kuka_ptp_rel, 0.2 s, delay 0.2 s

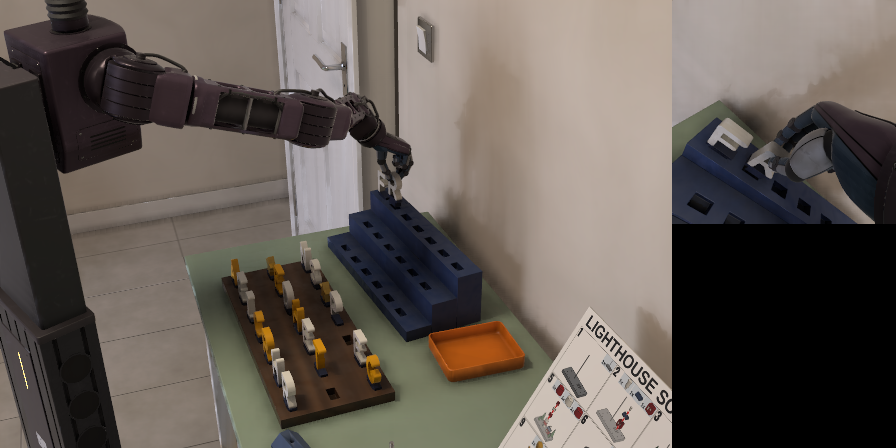R joints 69 22 -90 59 37 -56 75, 660 -133 193, 4 0 -100, 95 -30 4, 8, tips 12 28 104, 20 49 105, 5 49 105, -8 35 47, -19 35 42. Torso joints 809. Base. Camera -541 -1447 1063, 54 69 -48, 77 -64 -4

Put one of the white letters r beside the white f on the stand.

PTP_REL {A1 -0.41, A2 -0.34, A3 0.03, A4 -0.89, A5 -0.20, A6 0.62, A7 -0.10}
GRIP(0.0)
